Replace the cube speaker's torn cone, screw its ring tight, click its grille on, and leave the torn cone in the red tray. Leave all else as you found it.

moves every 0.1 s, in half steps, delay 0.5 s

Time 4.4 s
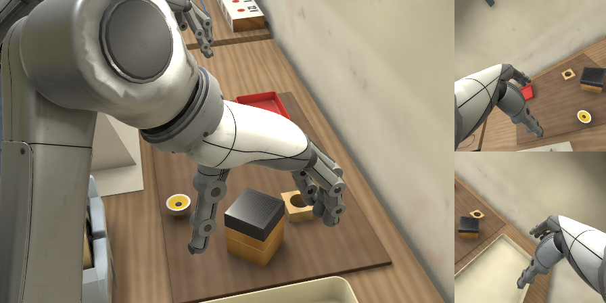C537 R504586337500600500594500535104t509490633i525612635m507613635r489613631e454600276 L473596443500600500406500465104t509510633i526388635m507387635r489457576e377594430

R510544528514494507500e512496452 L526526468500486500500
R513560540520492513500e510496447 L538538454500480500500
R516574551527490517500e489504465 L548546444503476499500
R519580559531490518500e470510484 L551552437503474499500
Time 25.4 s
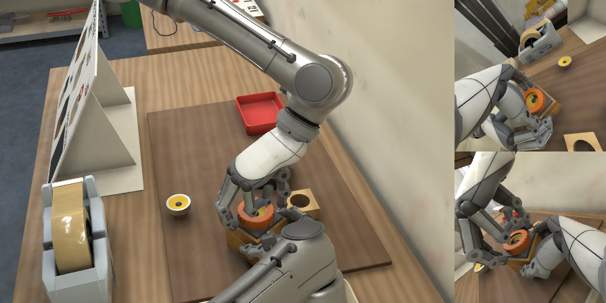C537 R508655397439550561571500571066t512510634i525591635m507592635r489592631e465593292 L505643399501600498597500525074t511494634i526404636m507404635r489457571e460549424

Rt503545489 L498500499t501496500i500503500m500503500
Rt503545489 L498502499502500501500t501492500i500506500m500507500
Rt503545489 L497502501502496501500t502490500i500509500m500510500
Rt503545489 L497500501502492501500t502489501i500510500m500511500
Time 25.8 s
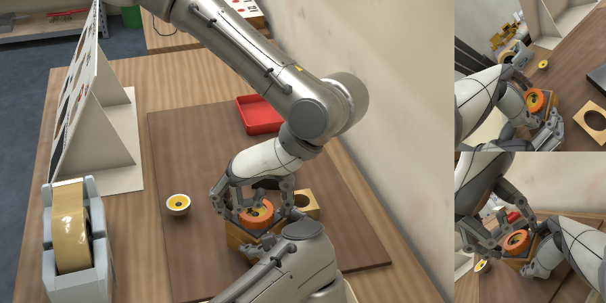C537 R508655397439550561571500570066t512510634i525591635m507592635r489592631e465593292 L506643399501600500600499494074t511494634i526404636m507404635r489457571e462548421

Rt503545489r499493499 L497498501500478500500t500497500i500501500m500502500
Rt503545489 L498498499500460500500t501484498i499506499m500507498r500499498
Rt503545489 L497498501500434500500t503468493i498514498m500514496r500500497
Rt503545489 L496500500498408499500t504459487i498520496m500520494r500500497e475506543
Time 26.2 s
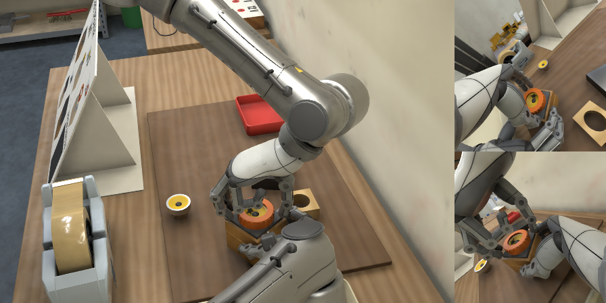C537 R508655397439550561571500570066t512510634i525591635m507592635r489592631e465593292 L506643399500600500600500494063t512489634i526409636m506409635r489457571e462549420

Rt503545489 L497498501499390497500t504460488r500500497
Rt503545489i499474496 L496498500499384497500t504458487i498522496m499521494r500500497
Rt503545489 L496498500498384499500t504460488i498521496m499520495r500500497e427508588
Rt503545489 L496498500496384498500t503464490i498518497m499517496r500499497
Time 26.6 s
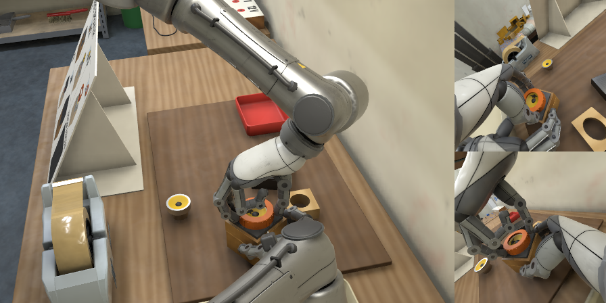C537 R508655397439550561571500571066t512510634i525591635m507592635r489592631e465593292 L506643399500600501599500515052t513483634i526414635m507415635r489456570e460550423

Rt503545489r500493500 L497500501497382496500t502469493i499514498m500514497r500499497e414500586
Rt503545489 L497500501499382497500t502475495i499511499m500511498r500499497
Rt503545489 L497500501499388497500t501479496i499509499m500509498r500499497
Rt503545489 L496500500499400497500t501482497i499508499m500508498e419522543
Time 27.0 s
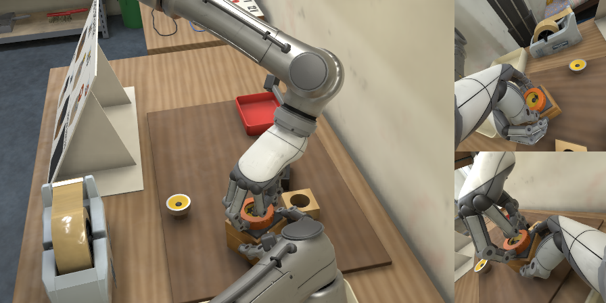C537 R508655397439550561571500571066t512510634i525591635m507592635r489592631e465594292 L506643399500600502560499580050t513482634i526416635m507416635r489456566e449551439

Rt503545489 L495500497497408496500t501483497r500499499e407562519
Rt503545489 L497500494498408495500t501479496i498511499m500511498
Rt503545489 L497500494500406496500t502471494i498514498m499514497r500499500
Rt503545489 L497500494502400496500t502468492i498515497m499515496
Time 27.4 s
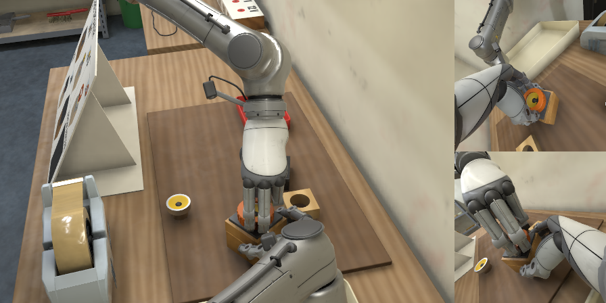C537 R508655397439550561571500570066t512510634i526591635m507592635r489592631e465593292 L506643399499600502481498598051t513482634i526415635m507416635r489455562e433550455

Rt503545489i497474496 L498500495502390496500t502468492
Rt503545489 L498500495502384496500t502469493i499514498
Rt503545489 L498500495504382497500t502469493m500514497
Rt503545489 L500500496505384498500t502469493e501582352
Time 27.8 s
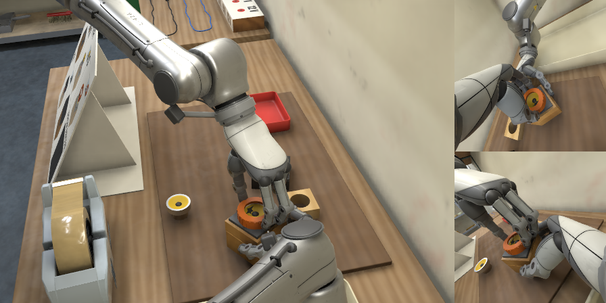C537 R508655397439550561571501571066t512510634i526591635m507592635r489592631e465593292 L505643399498600500424499565051t513483634i526416635m507416635r489454560e413566455

Rt503545489 L500500496505382498500t502470493m500513497
Rt503545489 L500498496504408500500t502472494i498513498m500512497
Rt503545489 L500498496504452500500t501473494i498512498m500511497
Rt503545489 Lt501474494i499512498
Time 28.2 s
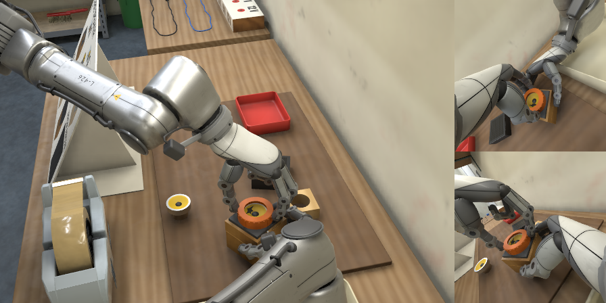C537 R508655397439550561571500571066t512510634i525591635m507592635r489592631e465593292 L505643399499600499400499492050t513483634i526416635m506416635r489453561e400591431

Rt503545489 Lt501474494i499511498
Rt503545489 Lt501474494
Rt503545489 Lt500487499i499506500m500506499
Rt503545489 L502498496500502500500t500501500i500501500m500501500
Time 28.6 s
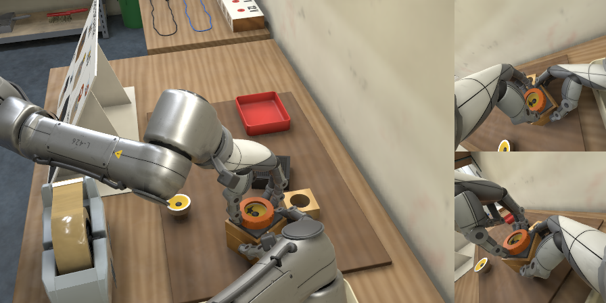C537 R508655397439550561571500571066t512510634i525591635m507592635r489592631e465593292 L505643399500600499430499429050t513483634i526416635m506416635r489453561e403600408

Rt503545489 L501498498500504500500i500499500m500499500
Rt503545489 L499498497500508500500
Rt503545489 L499498497500522500500t500499500i500499500m500499500e493492530
Rt503545489 L499498497500540500500t500501500i500499500m500499500
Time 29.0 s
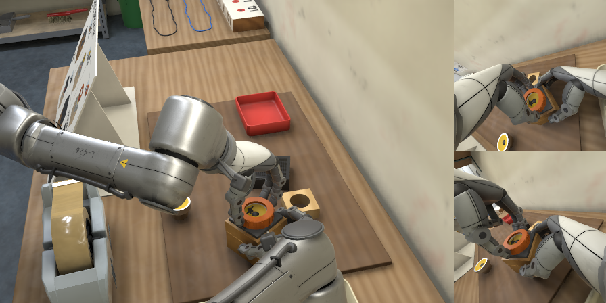C537 R508655397439550561571500570066t512510634i525591635m507592635r489592631e465593292 L505643399500600501431500427051t513483634i526415635m506416635r489453561e404600408

Rt503545489 L499498502500566500500t499505500i500496500m500496500
Rt503545489 L499500502498592499500t499508500i500492500m500492500r500502505e482456617
Rt503545489 L499498502497610501500t499508500i500491500m501490500r500501506
Rt503545489 L497498501497616501500i500495500m501494500r500501506
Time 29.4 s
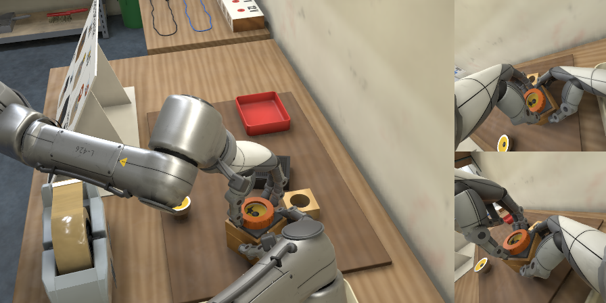C537 R508655397439550561571500571066t512510634i525591635m507592635r489592631e465593292 L505643399499600501426500433055t513485634i526413635m506414636r489453561e403599410

Rt503545489 L498496499497618501500t500502500m500498500r500501505
Rt503545489 L498496499496618503500m500501500r500502504
Rt503545489 L499496502495610502500r500501503
Rt503545489 L499496506495596502500
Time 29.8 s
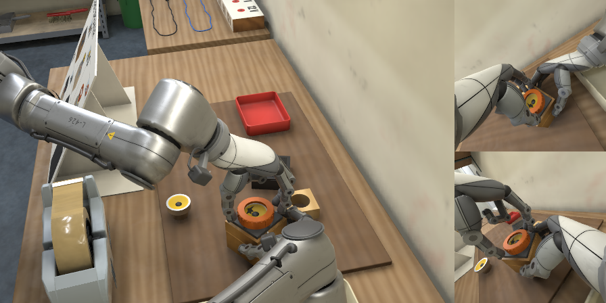C537 R508655397439550561571500570066t512510634i525591635m507592635r489592631e465593292 L506643399499600502401500487070t512492634i526406635m506406636r489455565e400591432

Rt503545489 L501494507496586503500
Rt503545489 L502494505499586502500
Rt503545489 L501492498499590502500
Rt503545489 L498494495498596504500
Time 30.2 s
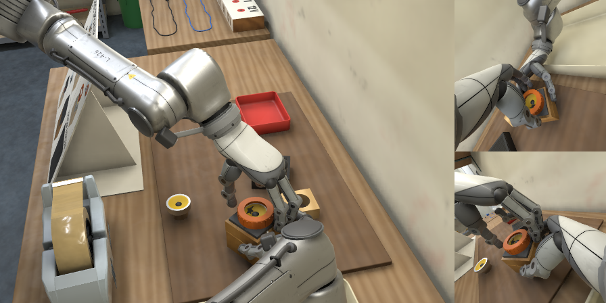C537 R508655397439550561571500570066t512510634i525591635m507592635r489592631e465593292 L505644398500600502424498565074t511494634i526404635m507404636r489457570e414566455

Rt503545489 L498494495497606505500
Rt503545489 L500496496499614506500
Rt503545489 L500496496500618504500
Rt503545489 L501496494501618503500e589494395
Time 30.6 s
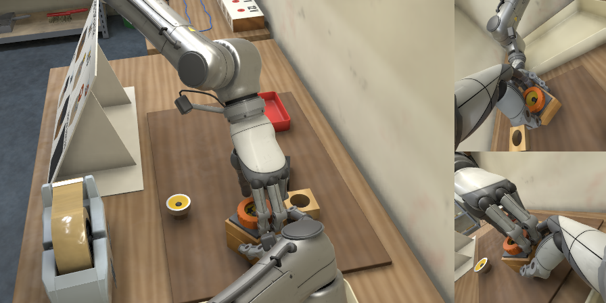C537 R508655397439550561571500571066t512510634i525591635m507592635r489592631e465593292 L505644400501600502476498597074t511494634i526404635m507404636r489456571e433549456

Rt503545489 L498496495503616504500
Rt503545489 L499496497504616502500
Rt503545489 L498496499504616502500e548492421
Rt503545489 L498496499504600502500
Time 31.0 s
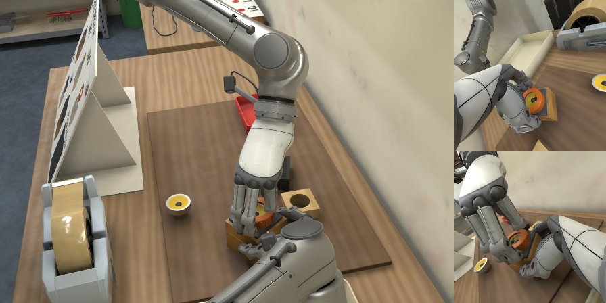C537 R508655397439550561571500571066t512510634i525591635m507592635r489592631e465593292 L505643399501600500552499585074t511494634i526404635m507404636r489456571e449551440

Rt503545489 L498496499504558502500
Rt503545489
Rt503545489
Rt503545489 L498498499
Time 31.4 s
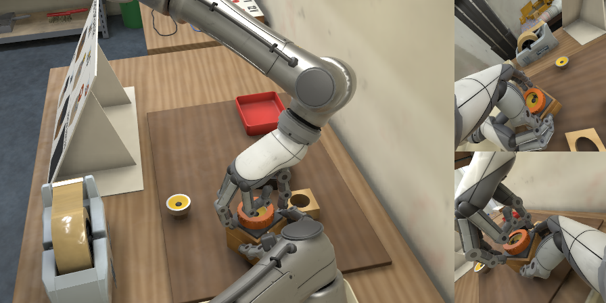C537 R508655397439550561571500571066t512510634i525591635m507592635r489592631e465594292 L505643399501600499598499519074t511494634i526404635m507404636r489456571e460549424

Rt503545489 Lt500498500i500503500m500503500
Rt503545489 L499498497t501494500i500506500m500506500
Rt503545489 L499498497500498500500t501491500i500509500m500509500
Rt503545489 L498498499500492500500t502490500i500510500m500510500
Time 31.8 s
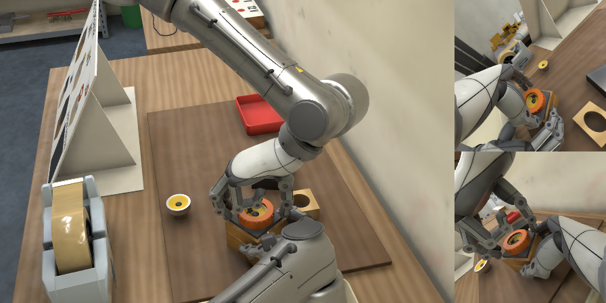C537 R508655397439550561571500571066t512510634i525591635m507592635r489592631e465593292 L505643399500600500600500494074t511494634i526404635m507404636r489456571e462548421

Rt503545489 L498498499500482500500t502490500i500505500m500505500
Rt503545489m499486498 L499498502500464500500t500497500i499500500
Rt503545489 L500498500500440500500t500491499i499506499m500507498
Rt503545489 L497500501499414497500t502475495i499515498m499515496r500500497e480508539
